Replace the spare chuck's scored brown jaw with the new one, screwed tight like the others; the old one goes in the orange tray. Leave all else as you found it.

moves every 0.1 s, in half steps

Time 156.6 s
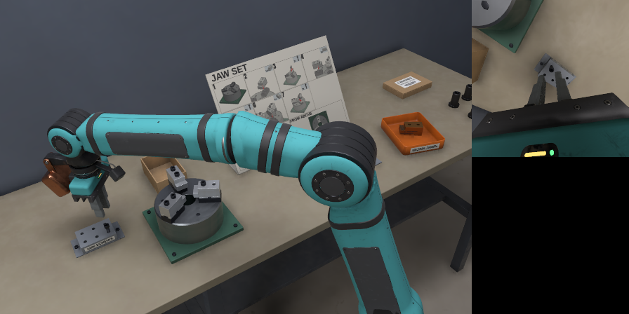C538 R402692445500600500487500401020

R496534499
hold
hold
hold
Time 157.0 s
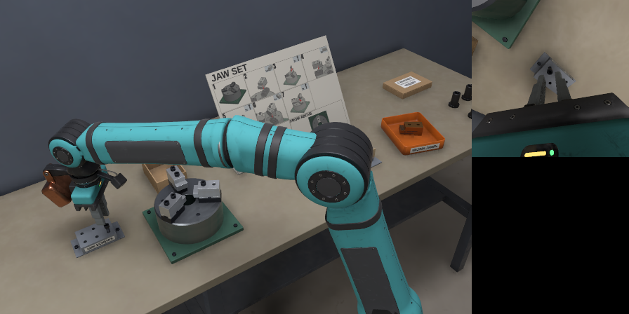C538 R401697445500600500492500400020

hold
hold
hold
hold
R502496502
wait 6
R506514500
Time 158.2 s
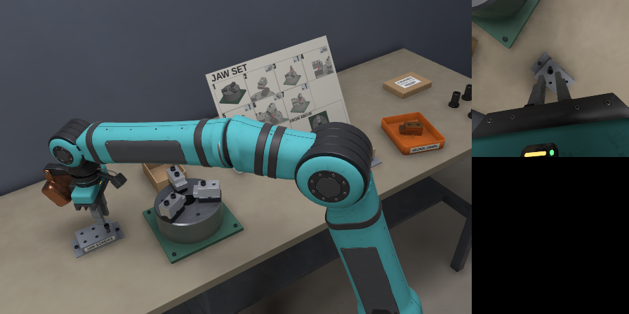C538 R401697445500600500492500400020

R506532500
R506540500
R504534500
R504520500
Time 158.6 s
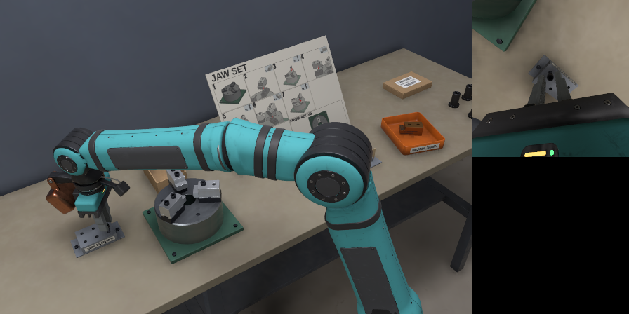C538 R401703445500600500492500400020

hold
hold
hold
R502498500498500500480
hold
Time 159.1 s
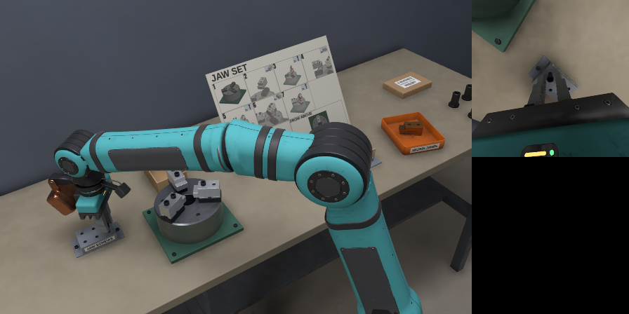C538 R401704445500600500492500400020

hold
hold
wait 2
R502472500500486500500
R502446500500470500500
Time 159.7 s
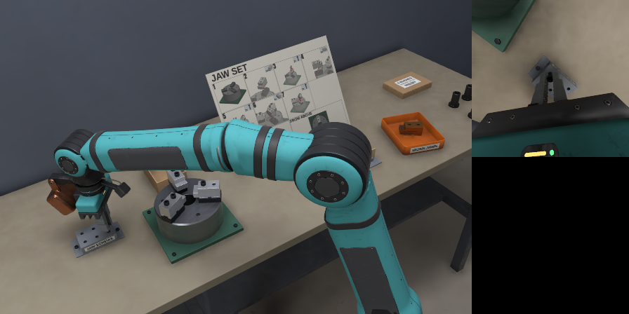C538 R401703445500600500493500400012

R504422500500454500500
R504410500500444500500
R510406503500436500500
R518400503500428500500
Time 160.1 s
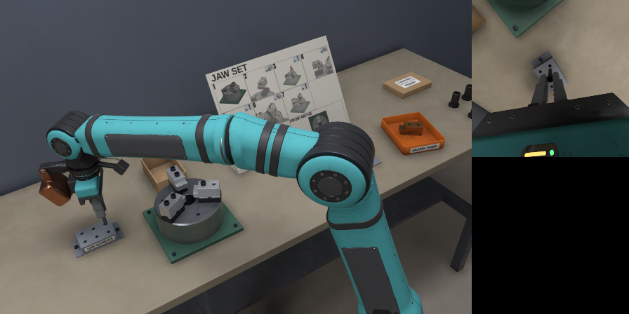C538 R401690445500600500523500403012

R546396507500418500500
R572394511500408500500
R602398516500398500500
R618408519500394500500
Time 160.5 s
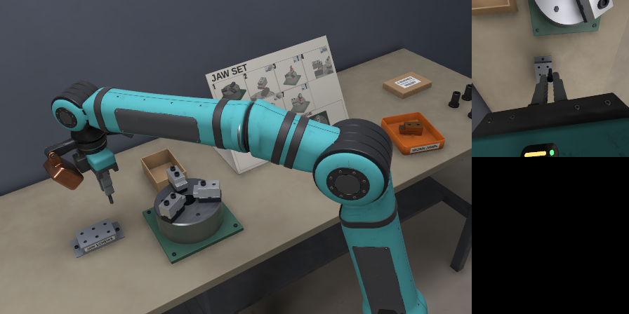C538 R409675446500600500563500422012

R631428522500390500500
R641450523500390497500
R649470524501390497500
R654486523501392497500
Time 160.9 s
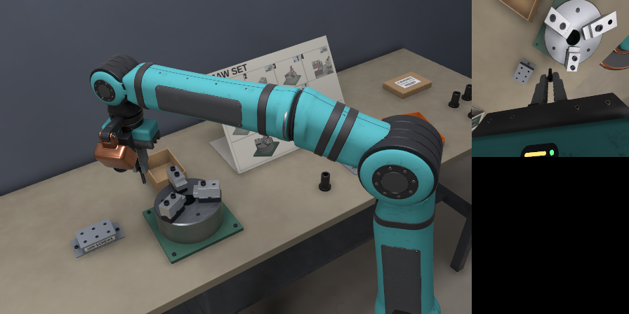C538 R434663450500600500599500483012

R654494524500394498500
R652498524500396498500
R642500523500402498500
R626504520501414498500
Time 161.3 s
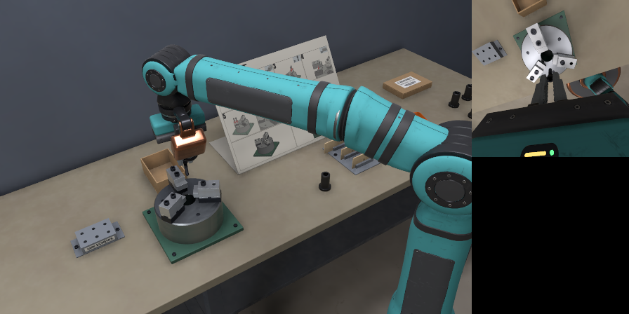C538 R459662454499600500590501543012

R589516513501440498500
R552526507501464498500
R523524503
hold
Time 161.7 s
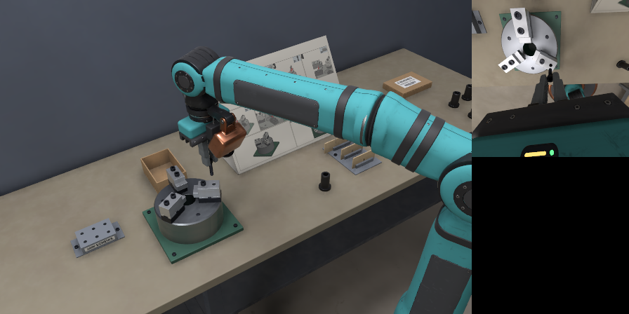C538 R470666456500600500575500566012

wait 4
R501498499
hold
hold
R501498499
hold
hold
R501514499
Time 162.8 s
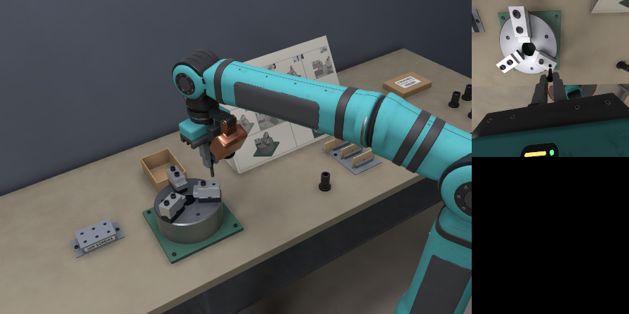C538 R470666456500600500575500566012

R501530499
R501540499
R501538499
R501524499
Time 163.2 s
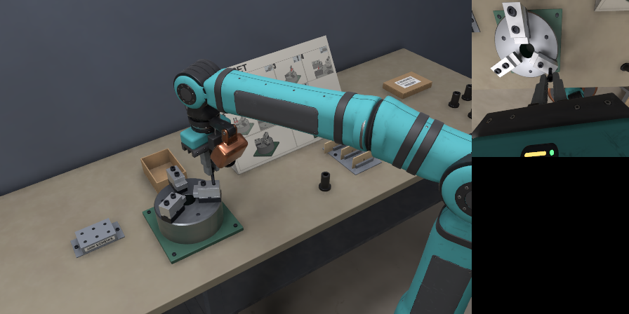C538 R470673456500600500575500566012

hold
hold
hold
R501510499
R501524499
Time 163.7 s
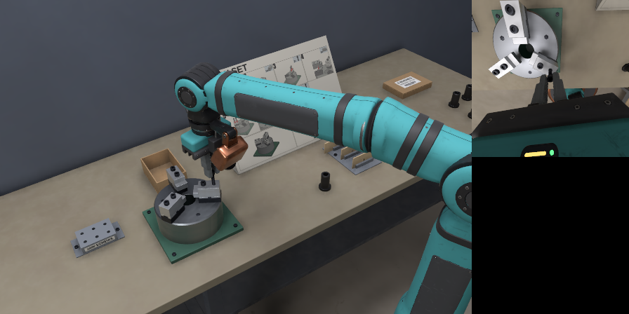C538 R470674456500600500575500566012

R501534499
R503532500
R503528500
R503520500
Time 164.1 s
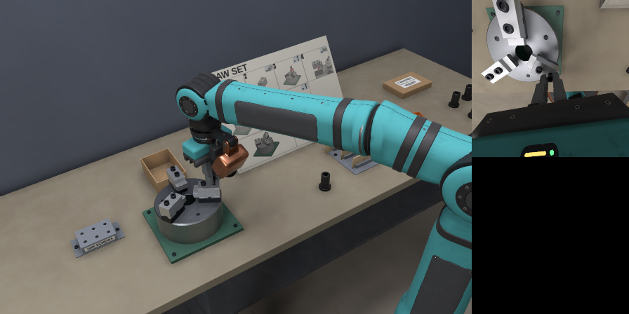C538 R470680456500600500575500566012

R501512499
hold
hold
R501502499500546500500
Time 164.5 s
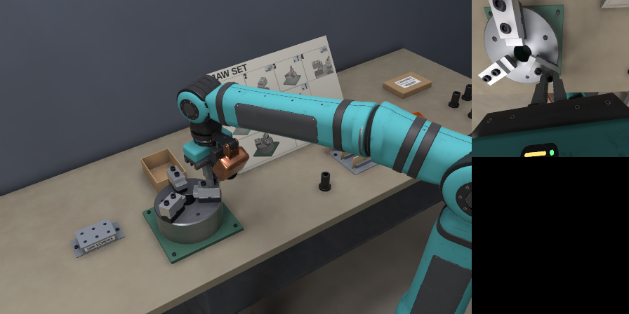C538 R470681456500600500575500566012

R501502499500590500500
R501504498500626500500
R501504498499636502500
R501504498499640502500
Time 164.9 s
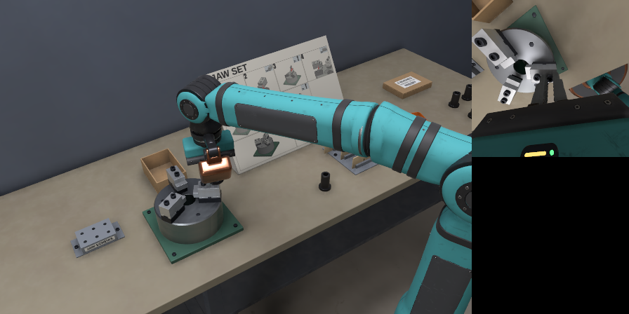C538 R470681456500600500599500513012

R500504498500640502500
R500504498500640500500
R501504498500640500500
R502504499500640500500
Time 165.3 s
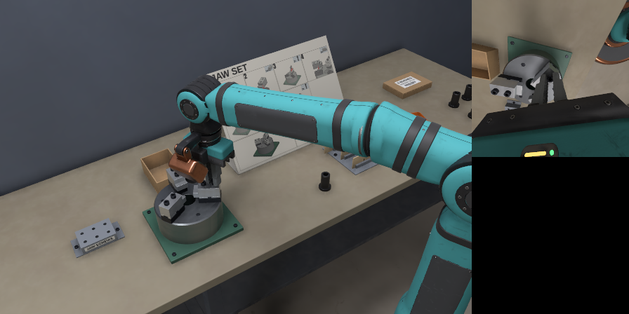C538 R470681456500600500577500437012

R502504499501640502500
R501504498502640501500
R501504498502642501500
R501502498500642500500
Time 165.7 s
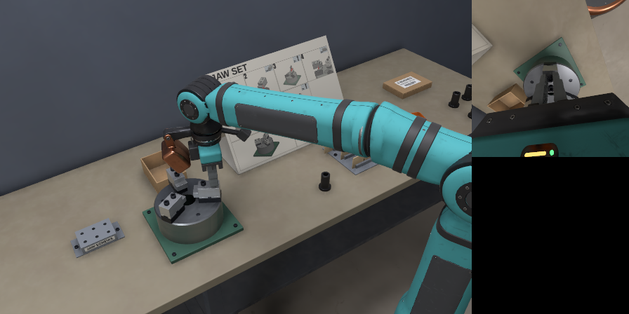C538 R470681456500600500507500400012

R502502498500640500500
R502502498500640502500
R501502497501640502500
R501502497500640500500
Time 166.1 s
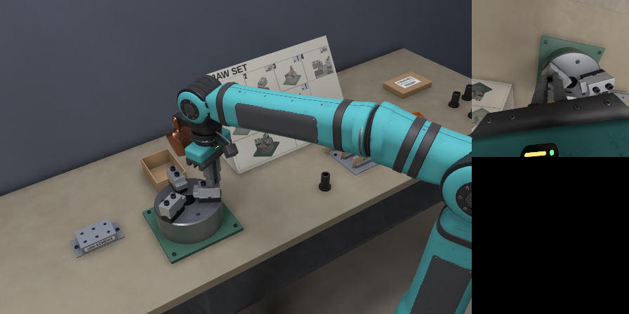C538 R470681456500600500432500427012

R501502499500640500500
R501500498500640500500
R501500498500642500500
R500500498500642500500
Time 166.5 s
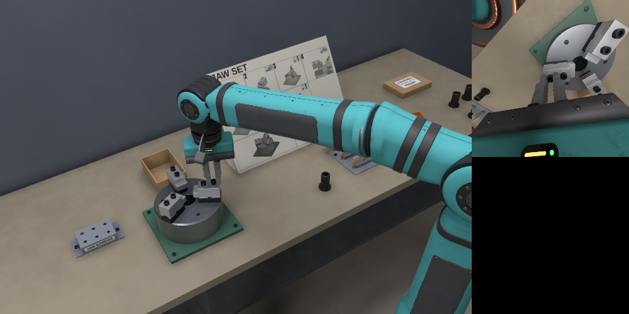C538 R470681456500600500400500499012

R500500498500640500500
R502500498500640500500
R501500497500640500500
R501498497500640500500
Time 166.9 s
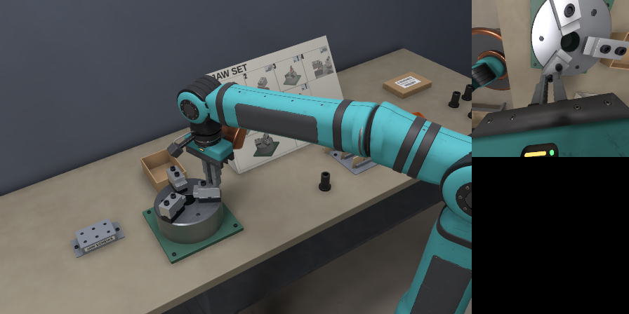C538 R470681456500600500431500572012

R500498497500638500500
R501498498500610500500
R501498498499568502514
R500498498500530502504
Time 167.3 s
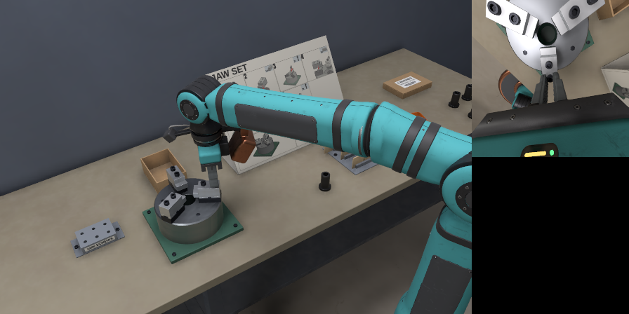C538 R470681456500600500490500599015

hold
R502496498500474500500
R502492498500428500500
R502490498500388500500
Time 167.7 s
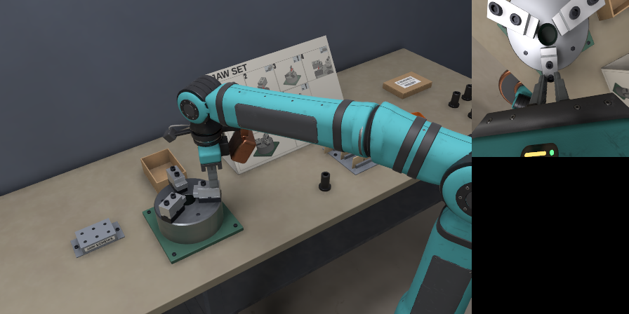C538 R470681456500600500479500598016

R502492498500368500500
R503496499500362500500
R501498498500360500500
R501498499500360500500
